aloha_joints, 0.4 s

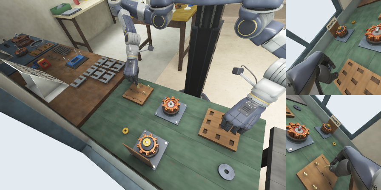R joints 82 101 -105 130 56 -37 48, 407 -224 917, 10 3 -99, 94 33 11, 0, tips 15 38 124, 17 50 125, 6 45 64, -10 42 57, -22 41 53. L joints 72 64 -72 112 67 -78 5, 462 254 932, 0 0 -100, -91 43 0, 5, tips 15 -33 124, 16 -61 125, 7 -44 74, -10 -40 66, -22 -39 60. Torso joints 525. Base. Camera 780 165 1441, -46 -45 -77, -53 83 -17
[1.263, 1.120, -1.262, 1.950, 1.169, -1.357, 0.095, 0.05, 0.015, -0.033, 0.124, 0.016, -0.061, 0.125, 0.007, -0.044, 0.074, -0.010, -0.040, 0.066, -0.022, -0.039, 0.060, 1.427, 1.755, -1.835, 2.267, 0.979, -0.638, 0.834, 0.00, 0.015, 0.038, 0.124, 0.017, 0.050, 0.125, 0.006, 0.045, 0.064, -0.010, 0.042, 0.057, -0.022, 0.041, 0.053, 0.525, 0.000, 0.000, 0.000]

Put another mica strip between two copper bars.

[1.265, 1.117, -1.266, 1.951, 1.166, -1.355, 0.094, 0.05, 0.016, -0.033, 0.124, 0.016, -0.061, 0.125, 0.007, -0.044, 0.074, -0.010, -0.040, 0.066, -0.021, -0.039, 0.060, 1.309, 1.773, -1.838, 2.158, 1.342, -0.502, 0.350, 0.00, 0.016, 0.046, 0.122, 0.019, 0.042, 0.122, 0.006, 0.045, 0.064, -0.010, 0.042, 0.057, -0.021, 0.041, 0.052, 0.526, 0.000, 0.000, 0.000]
